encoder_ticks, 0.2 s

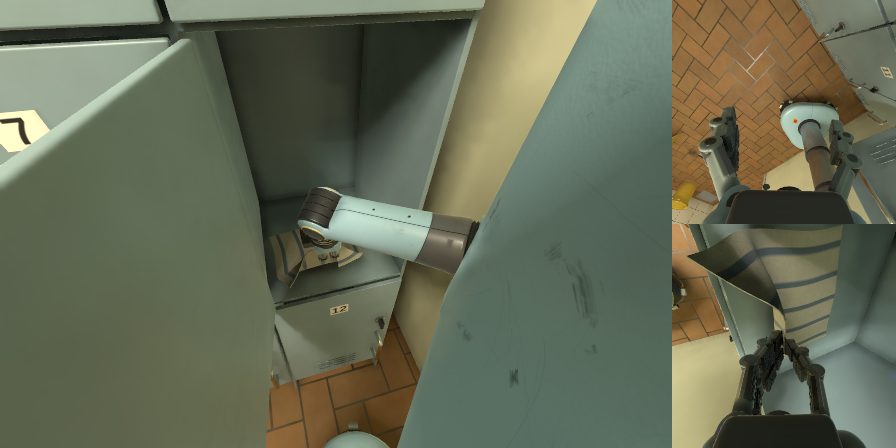R joints -12 16 92 -9 -68 -35, 339 -425 803, 22 -38 -90, 63 -65 43, 2. L joints 24 0 81 0 -104 0, 501 241 938, 0 0 -100, 0 -100 0, 104. Torso joints 619. Camera 111 -71 1302, 35 -62 -70, -87 -50 0
1912,2225,3098,1947,1270,1647,2,2318,2048,2965,2049,864,2048,104,619

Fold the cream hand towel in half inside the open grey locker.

1982,2287,3061,2103,1171,1591,0,2318,2048,2964,2048,864,2048,104,619
